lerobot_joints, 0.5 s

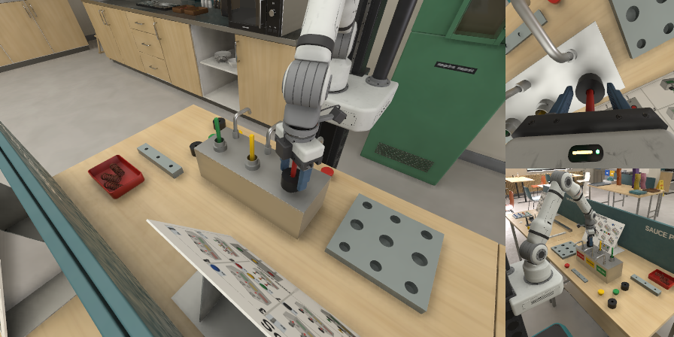R joints -17 33 107 0 41 -138, 553 155 164, -1 0 -100, 43 91 0, 64. Torso joints 580. Base. Camera 903 322 556, -55 -46 -70, -63 78 -2
{"j1.pos": -17.4, "j2.pos": 33.1, "j3.pos": 106.7, "j4.pos": 0.2, "j5.pos": 40.6, "j6.pos": -137.6, "grip.pos": 58, "t1.pos": 580.2, "forward.pos": 0.0, "left.pos": 0.0, "turn_left.pos": 0.0}

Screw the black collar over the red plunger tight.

{"j1.pos": -17.3, "j2.pos": 33.0, "j3.pos": 106.7, "j4.pos": 0.3, "j5.pos": 40.6, "j6.pos": -137.8, "grip.pos": 12, "t1.pos": 580.2, "forward.pos": -0.1, "left.pos": 0.0, "turn_left.pos": 0.0}
